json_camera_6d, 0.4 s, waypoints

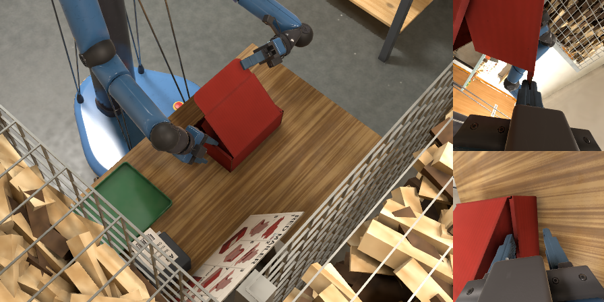R -55 -1 1881, 47 16 87, -51 85 12, 51. L 52 -252 1897, -79 46 -41, 42 -9 -90, 2. Base. Camera 2503, 4 -48 -87
{"right": {"position": [-0.055, -0.001, 1.881], "rotation": [0.724, 0.497, -0.479, -0.508, 0.853, 0.118], "gripper": 0.051}, "left": {"position": [0.052, -0.252, 1.897], "rotation": [0.455, 0.882, 0.123, 0.420, -0.090, -0.903], "gripper": 0.002}, "base": [0.000, 0.000, 0.000]}

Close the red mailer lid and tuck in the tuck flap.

{"right": {"position": [-0.055, 0.002, 1.887], "rotation": [0.724, 0.496, -0.479, -0.517, 0.850, 0.099], "gripper": 0.050}, "left": {"position": [0.050, -0.248, 1.908], "rotation": [0.542, 0.826, -0.156, 0.224, -0.320, -0.921], "gripper": 0.000}, "base": [0.000, 0.000, 0.000]}
